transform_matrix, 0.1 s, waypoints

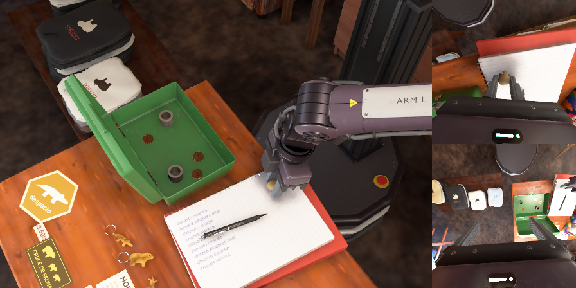R 476 -188 446, 0 0 -100, 0 100 0, 110. L 437 225 57, 16 -6 -99, 34 94 0, 25. Camera 797 576 966, -29 -46 -84, -84 54 0
right matrix: -1.000 0.001 -0.002 0.476 0.001 1.000 -0.001 -0.188 0.002 -0.001 -1.000 0.446; gripper: 0.110
left matrix: -0.926 0.342 0.159 0.437 0.337 0.940 -0.060 0.225 -0.170 -0.002 -0.985 0.057; gripper: 0.025

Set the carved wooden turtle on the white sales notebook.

right matrix: -1.000 0.001 -0.001 0.476 0.001 1.000 0.000 -0.188 0.001 0.000 -1.000 0.446
left matrix: -0.928 0.337 0.161 0.437 0.332 0.941 -0.055 0.223 -0.170 0.002 -0.985 0.053; gripper: 0.044
